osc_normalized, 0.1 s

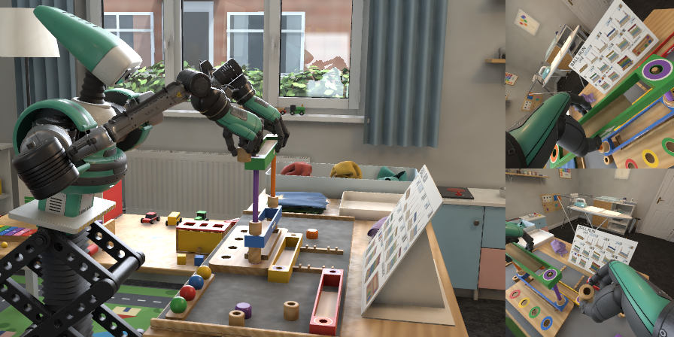R 515 -220 334, -8 52 -85, 99 17 1, 15, tips 15 26 124, 16 65 125, 7 45 63, -10 43 56, -22 42 51. L 530 55 306, 0 23 -97, -100 5 1, 45, tips 15 -18 124, 23 -77 126, 6 -77 125, -10 -43 56, -22 -42 51. Base. Camera 731 -1541 549, -14 97 -19, 99 15 1

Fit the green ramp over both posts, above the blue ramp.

[0.000, 0.000, 0.000, 0.000, 0.000, 0.000, 1.00, 0.000, 0.000, 0.000, 0.000, 0.000, 0.000, 0.000, 0.000, 0.000, 0.000, 0.000, 0.000, 0.000, 0.000, 0.000, 0.000, -0.001, -0.012, 0.000, 0.000, 0.000, 0.38, 0.000, 0.000, 0.000, 0.000, 0.000, 0.000, 0.000, 0.000, 0.000, 0.000, 0.000, 0.000, 0.000, 0.000, 0.000, 0.000, 0.000, 0.000]
